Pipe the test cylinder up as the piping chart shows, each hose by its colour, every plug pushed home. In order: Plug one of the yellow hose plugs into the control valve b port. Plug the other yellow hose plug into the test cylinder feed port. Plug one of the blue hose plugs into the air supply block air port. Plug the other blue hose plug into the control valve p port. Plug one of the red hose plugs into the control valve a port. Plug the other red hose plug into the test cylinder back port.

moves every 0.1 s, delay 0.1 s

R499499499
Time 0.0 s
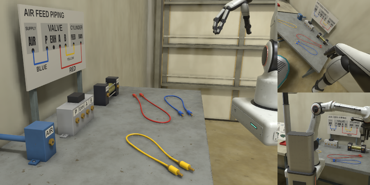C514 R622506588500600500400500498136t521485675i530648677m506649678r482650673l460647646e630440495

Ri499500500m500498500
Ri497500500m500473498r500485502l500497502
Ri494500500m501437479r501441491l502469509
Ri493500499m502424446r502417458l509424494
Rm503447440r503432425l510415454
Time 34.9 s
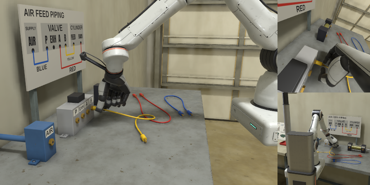C514 R462586495470595494524514596006t525546654i525586657m509562604r486557593l470555584e563463470

Rt500503500i501495500
R500499501t500504500i501495500
R498499501t500503500i500495500
R497500501t500504500i499500500
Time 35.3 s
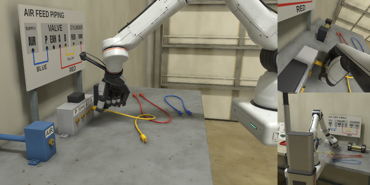C514 R461586496470595494524514596000t525550655i526580657m509562605r486557594l470555585e563463470

R496500500t500504500
R495499501t500500499i500497499
R495499502t501505497i502490496m500500498r500500497l501500498
R494499502t503511494i503485492m500499495r500500496l501500496
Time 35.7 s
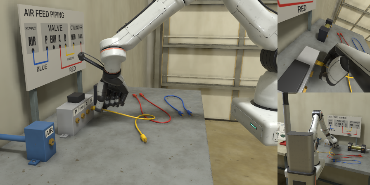C514 R460586496470595494525514596000t523552654i526581657m509562605r486557594l470556585e562464470

R493498501t504515493i504483490r500500496
R492497501m500500495r500500496l501501496
Rt503514494m500500495r500500496l501501496
R492497500i494485492m500500496r500501496
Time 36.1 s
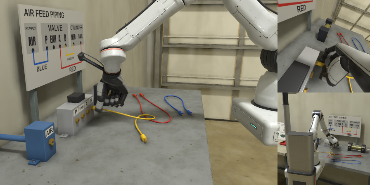C514 R460587496470595494526514596000t522552653i536578657m509562599r486557588l470556580e561465470

Rm500500496r500501496l500501497
Rt505515494m500500496r500501496l500501497
Ri499483491m500500496r500501496l500501497
R495498499m500501496r500501496l500501497
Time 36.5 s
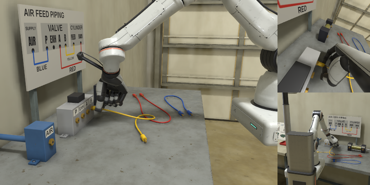C514 R459586496470595494525514596000t519553653i529580657m509562594r486558584l470557576e561465470

hold
Rm500502498r499502498l500501498
hold
R496499500500500500500
R498499500r500501499
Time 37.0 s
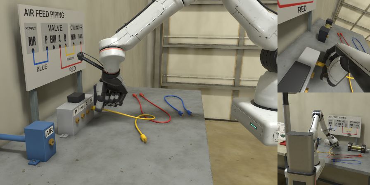C514 R459586496470595494525514596000t520553653i531580657m509564589r486560580l469559572e561465470

R499499500t506508496i497489493m500499503r500500502l501499502
Rt505497500i496502497m500499508r500499505l501497508
Rt504490501i496511499m500496512r500497511l501498507
Rt504489502i498514500m500498511r500498507l501498509
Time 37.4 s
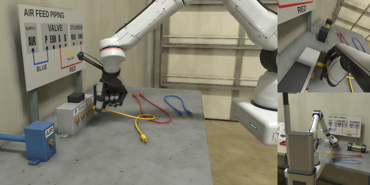C514 R459586496469595494526514596000t520552653i528580657m509563591r486560581l469558573e561464470

Rt503490502i497512501m499500508
Rt501496501i498504501r500500503
Ri499499500l500500502
Rt499502500i500498500r500500503
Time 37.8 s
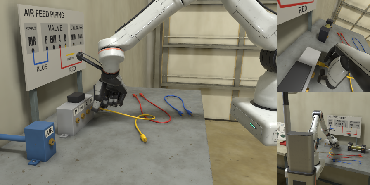C514 R458586496470595494525514596017t525540655i524594656m509561604r486558590l470555583e561465470

Rr500500502
R502496500
R506484499
R514471497
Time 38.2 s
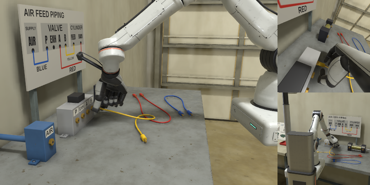C514 R459586496470595494525514596015t524541655i524593657m508561605r486557593l470555585e561464470

R527462493499498499500
R535461490498493498500t500501500i500497500
R533470488494484496500t500501499i500498499m500501500l500500499
R526483488490475494500t501504498i501495498m500501497r500500497l500500497
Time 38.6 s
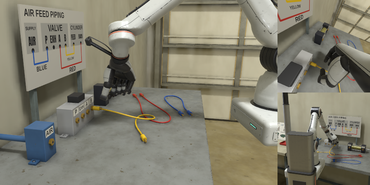C514 R469571493471595491521515597015t524541655i524593657m508561605r486557593l470555585e575453470

R518493488488471494500t500500499i500499500m500501501r500500501l501500500
R513498488489471496500t501502499i501496499m500500499r500500499l500500499
R511501487490470498500t500499501i500500501m500500502r500500502l500500502
R511503488491470500500t500501500i500498499r500500501l500500501
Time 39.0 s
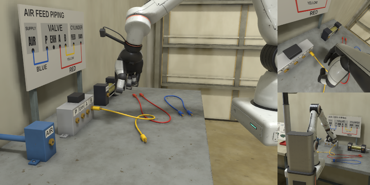C514 R478567486486594468483529594012t524543654i525590656m509562604r486557593l470555584e587446473

R511503488492471502500t500499501i500501501
R511503488493474503500
R511504487494475504500i500501501
R511504486495475505500
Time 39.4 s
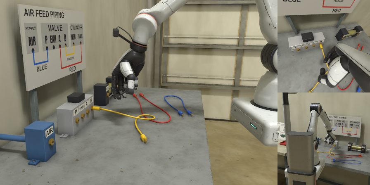C514 R484568479502589455445539574012t524543654i525590657m509562605r486557594l470555585e592444476

R511504486496476506500
R511505487497476507500
R512505487497478507500
R511505486498479508500
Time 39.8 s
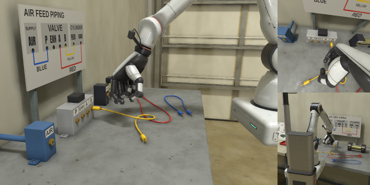C514 R489570472513588454419536546012t524543655i525591657m509562605r486557594l470555585e593443478

R511506486498479509500
R512506486499480510500
R512506486500481511500
R513506485500482511500
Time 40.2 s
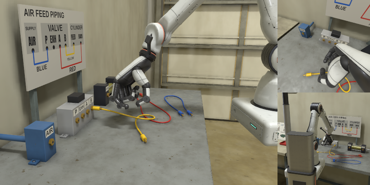C514 R494573466516589458405525517012t524543655i525591657m509562605r486557594l470555585e594443478

R513508485501482512500
R513508485502483512500
R511507488501487510500
R508505491500491507500
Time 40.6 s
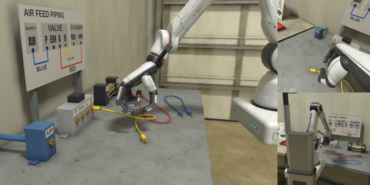C514 R500576459511593465401508490012t524543655i525591657m509562605r486557594l470555585e596442478

R505503495500494505500
R504501497500497503500
R502500498500498501500
hold
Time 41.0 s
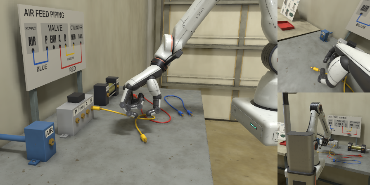C514 R502578457507594467402500480012t524543655i525591657m509562605r486557594l470555585e596442478

hold
R501499500500500501500
hold
hold
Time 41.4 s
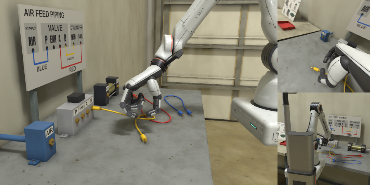C514 R502578456507594467402500479012t524543655i525591657m509562605r486557594l470555585e596442478

R501511495499499499500
R501523489499498499500
R501528487500498500500
R502525489
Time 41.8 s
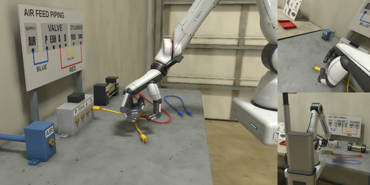C514 R502583454508594467403500477012t524543655i525591657m509562605r486557594l470555585e591444478

R504521492500499500500
R504516494
R502511496
R502507498t500503500i500497500
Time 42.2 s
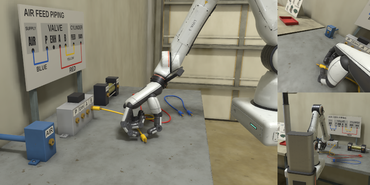C514 R503593450509594467403501475012t524543655i525591657m509562605r486557594l470555585e583448478

R501504500t500505500i500495500
Rt500505500i500494500
Ri500494499
Rt500502500i501494499
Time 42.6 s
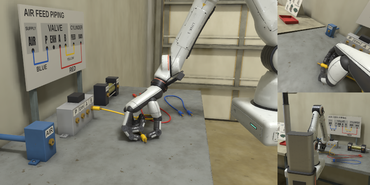C514 R503595449509594467403501475007t525546654i525587657m509562605r486557594l470555585e581449478

Rt500502500i501494500
Rt500503500
Rt500501499i500498499
R501499500t501508496i501493495m500500497r500500496l500501497
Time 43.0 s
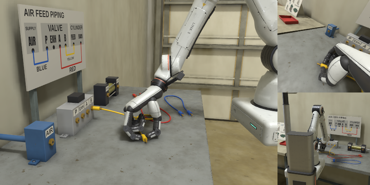C514 R503595449509594467403500476002t525549655i526581658m509562605r486557594l470555585e581449478

Rt502513493i503487492m500500495l501500496
R501498500t502514493i503486492r500500496l501501496
R501495500t501515493i502485492m500500495r500500496l501501496
R501492501t502515494m500500496r500500496
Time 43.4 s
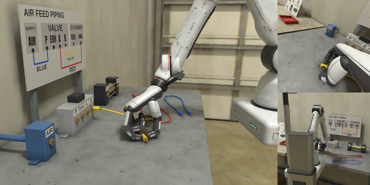C514 R503595449509594467403500476000t525550653i527580656m509562600r486557590l470556581e582449478

R500487501m500500496r500501496l500501497
R500483502i503486493m500500496r500501496l500501497
R500478503t502515493m500500496r500501496l500501497
R500476504m500500496r500501496l500501497
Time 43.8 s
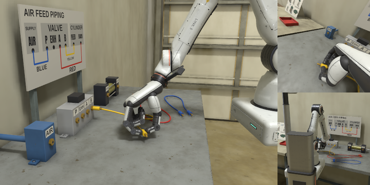C514 R503591449509594467403500476000t524551654i526580656m509562596r486558585l470557577e586447477

R499478505m500501496l500501497
R499482506r499502498
R500489504
Rm500501499r499502499
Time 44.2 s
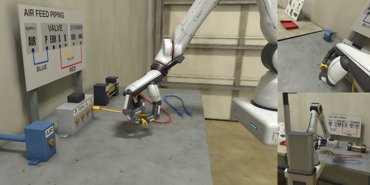C514 R503581452508594467403500476000t524551654i527580656m509563590r486559581l469559573e593443477

hold
hold
hold
hold
R498498511499505497500
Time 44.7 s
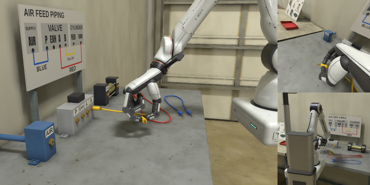C514 R503580452509594467403500476000t524551654i527580656m509564589r486561580l469559573e594443477

R495496522499511492500
R494494530499516489500
R494493534499519488500
R492493537500521488500
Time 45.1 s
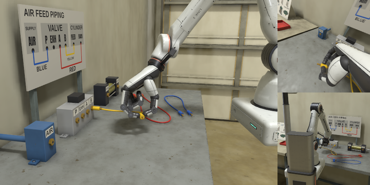C514 R501579458512593464401508486000t524551654i527580656m509564589r486561580l469559573e594443478

R490493538501521488500
R492494538502522489500
R495495537503523490500
R495496538503524492500t503515493r500501499
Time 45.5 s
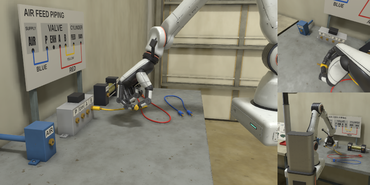C514 R497576475516589457406528522000t524551654i527580656m509564589r486561580l469559573e594443481

R494496540504524493500
R496497539505524494500
R496496539506525495500
R497496538507526496500
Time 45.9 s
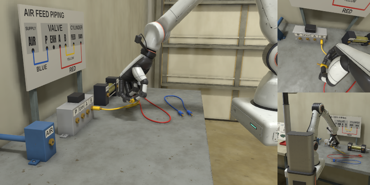C514 R494574493510589455425536555000t524551654i527580656m509564589r486561580l469559572e594444482

R496497540507527497500
R497498539507527498500
R496499539508527499500
R496499539508528501500
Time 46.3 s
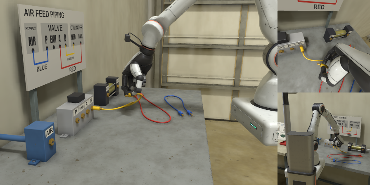C514 R491573508498591459451534580000t525551654i527580656m509564589r486561580l469559572e593444483

R496501540508529502500
R495505541509530502500
R491512543510531503500
R487519541509530504500
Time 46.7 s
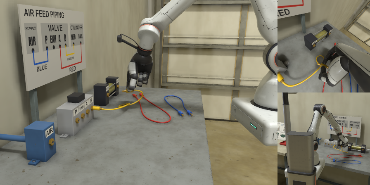C514 R488574529479595476495524597000t525551654i527580656m509564589r486561580l469559572e588447485

R480524533507524504500
R474524523505515503500
R476516512504507501500
R483506505
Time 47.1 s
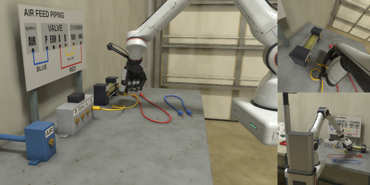C514 R480582544469595492526517595000t525551654i527580656m509564589r486561580l469559572e573457490

R490500502
R494500501t504515493
R496499500
R498499500
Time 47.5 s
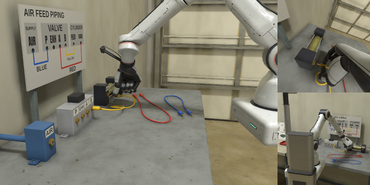C514 R473585547469595495530515594000t525551654i527580656m509564589r486561580l469559572e568461491

hold
hold
hold
R501499500
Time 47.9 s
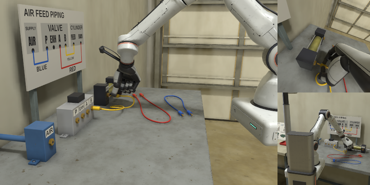C514 R472585547469595495530514594000t526551654i527580656m509564589r486561580l469559572e567461491

hold
hold
hold
hold
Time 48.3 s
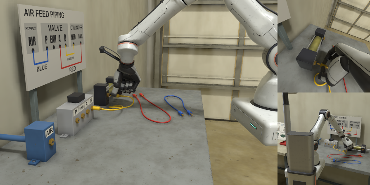C514 R472585547469595495530514594000t526551654i527580656m509564589r486561580l469559572e567461491

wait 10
R500499500500499500500
R499499500499497499500
R500498501499497498500
R500498501500498499500
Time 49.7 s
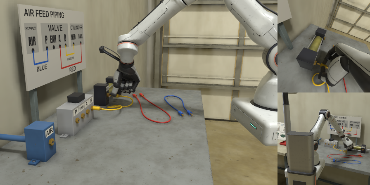C514 R472585547470595494528515595000t526551654i527580656m509564589r486561580l469559572e567461491

hold
R501499500500499500500
hold
hold
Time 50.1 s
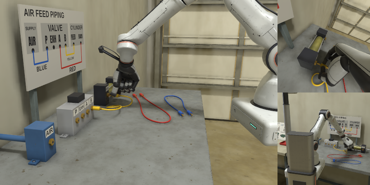C514 R472585547471595493526515595000t526551654i527579656m509564589r486561580l469559572e567461491

hold
hold
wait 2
R501499499
hold
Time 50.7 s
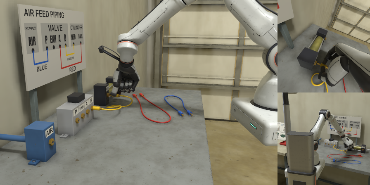C514 R472585547471595493526515596000t526551654i527579656m509564589r486561580l469559572e568461491

hold
hold
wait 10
R500499501
R499499501
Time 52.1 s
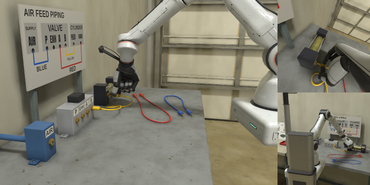C514 R472585547471595493526515596000t526551654i527579656m509564589r486561580l469559572e568461491

R499499501
R499499500
R498499500
hold
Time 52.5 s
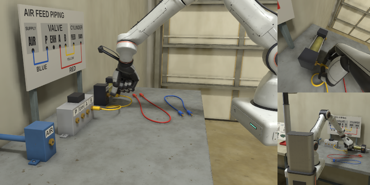C514 R471585547471595493526515596000t526550654i527579656m509564589r486561580l469559572e567462492

hold
hold
hold
hold
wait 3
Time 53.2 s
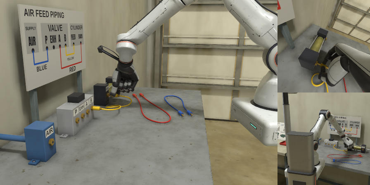C514 R471585547471595493526515596000t526551654i527579656m509564589r486561580l469559572e567462492

hold
hold
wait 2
R500500501
R499500501
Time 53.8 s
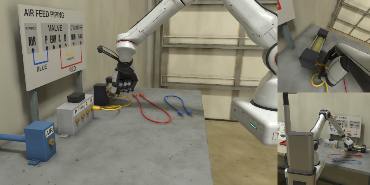C514 R470585547471595493526515596000t526550654i527579656m509564589r486561580l469559572e567462492

hold
R499499500
hold
hold
